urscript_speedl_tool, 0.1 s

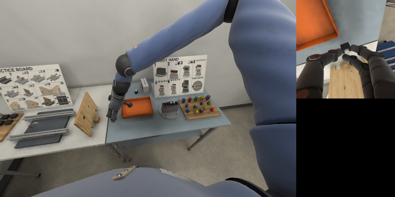R -220 544 334, -37 92 -9, -19 -17 -97, 9, tips 0 -20 175, 15 23 178, -15 0 174. Base. Camera 612, 0 75 66, 100 0 0

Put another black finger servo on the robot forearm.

speedl(in_tool([-0.011, 0.009, -0.031, 0.00, 0.00, 0.00]), a=5)
rq_move(255)
set_thumb([0.000, 0.000, 0.000])
set_index([0.000, 0.000, 0.000])
set_middle([0.000, 0.000, 0.000])
set_base([0.000, 0.000, 0.00])
